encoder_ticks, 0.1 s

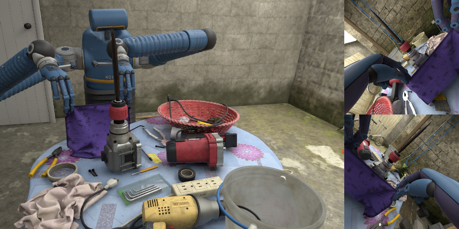R joints 94 42 -50 101 54 -67 28, 916 -182 894, 35 14 -93, 85 36 38, 0, tips 15 33 144, 23 45 143, 6 45 143, -9 36 58. L joints 132 28 -100 105 49 -81 89, 864 12 894, 37 5 -93, -92 -11 -37, 0, tips 14 -40 143, 26 -44 143, 5 -45 142, -9 -36 57. Torso joints 100. Camera 1753 -85 1203, -88 28 -38, 28 96 4
3116,2523,1473,3199,2660,1283,2372,0,15,33,144,23,45,143,6,45,143,-9,36,58,3550,2365,906,3240,2610,1132,3065,0,14,-40,143,26,-44,143,5,-45,142,-9,-36,57,100

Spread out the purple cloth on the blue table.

3089,2548,1471,3240,2661,1280,2387,0,16,55,141,20,35,138,5,35,137,-9,36,58,3536,2365,900,3276,2605,1113,3095,0,16,-61,139,20,-32,137,5,-35,137,-9,-36,57,101
